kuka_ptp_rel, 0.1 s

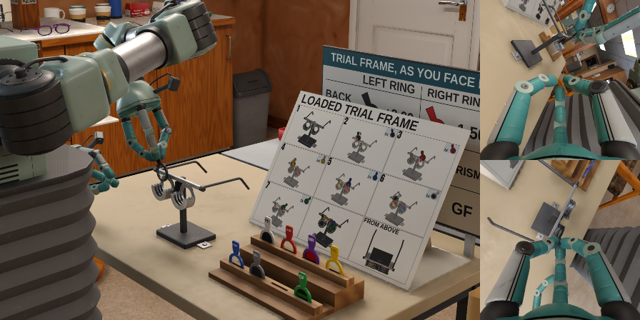R joints 102 -10 -104 81 -126 135 39, 428 31 171, -1 -50 -86, -100 2 0, 0, tips 0 -10 146, 6 4 145, -6 4 145. L joints 16 60 -43 115 -48 43 -105, 372 123 104, 15 -98 -11, 3 -10 99, 11, tips 0 14 147, 12 -7 146, -12 -7 146. Torso joints 406. Base. Camera -440 -1166 633, 64 70 -31, 74 -68 0

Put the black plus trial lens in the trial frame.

R: PTP_REL {A1 -0.30, A2 -0.18, A3 -0.02, A4 0.07, A5 -1.18, A6 0.76, A7 -0.58}
L: PTP_REL {A1 0.05, A2 0.05, A3 0.00, A4 0.09, A5 0.01, A6 -0.05, A7 0.11}
L: GRIP(11.7)
